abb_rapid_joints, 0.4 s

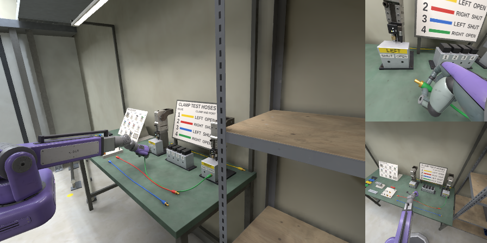R joints -29 78 61 -19 -35 69, 659 323 56, 17 46 -87, 95 -33 1, 0, tips 19 36 105, 19 58 103, 7 32 69, -8 29 64, -17 31 56. Torso joints 683. Base. Camera 223 -861 586, 53 82 -24, 83 -55 -6
MoveAbsJ [-28.6,78.3,61.4,-19.4,-34.6,69.1], vmax, fine, tool0;
g_MoveTo 0.0;
Set_thumb [18.8,35.7,104.7];
Set_index [19.0,57.6,103.1];
Set_middle [7.0,32.3,69.5];
Set_ring [-7.8,28.6,63.9];
Set_little [-17.0,30.7,55.6];
Set_torso [682.7];
Set_base [0.0,0.0,0.0];

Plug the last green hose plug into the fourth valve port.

MoveAbsJ [-24.9,78.4,50.2,-30.8,-37.2,89.9], vmax, fine, tool0;
g_MoveTo 0.5;
Set_thumb [20.8,57.8,86.6];
Set_index [23.1,38.6,89.0];
Set_middle [6.9,32.1,69.6];
Set_ring [-8.0,29.0,62.9];
Set_little [-16.4,30.6,56.7];
Set_base [0.1,0.0,0.0];
